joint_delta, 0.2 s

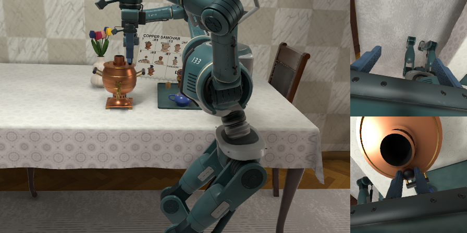R joints 1 121 -10 94 -59 81 7, 364 -523 1025, 0 0 -100, -16 -99 0, 25. L joints -13 144 46 95 145 -101 40, 351 224 1230, 0 0 -100, 0 -100 0, 110. Torso joints 340. Base. Camera 334 1353 1466, -11 -92 -37, -99 9 5

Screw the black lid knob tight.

R484529483499530472624498 L499501500500500500500500 B500500500
